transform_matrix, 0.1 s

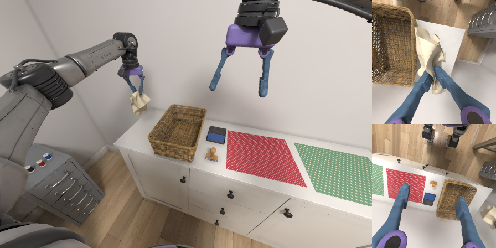R 445 3 1235, 0 0 -100, 0 100 0, 100. L 614 442 1089, 0 0 -100, -42 91 0, 3. Camera 122 27 1358, 75 25 -62, 31 -95 0
right matrix: -1.000 0.000 0.000 0.445 0.000 1.000 0.000 0.003 0.000 0.000 -1.000 1.235; gripper: 0.100
left matrix: -0.907 -0.420 0.002 0.614 -0.420 0.907 -0.001 0.442 -0.001 -0.002 -1.000 1.089; gripper: 0.003

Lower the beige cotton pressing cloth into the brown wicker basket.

left matrix: -0.907 -0.421 0.002 0.614 -0.421 0.907 -0.001 0.442 -0.001 -0.002 -1.000 1.089; gripper: 0.000
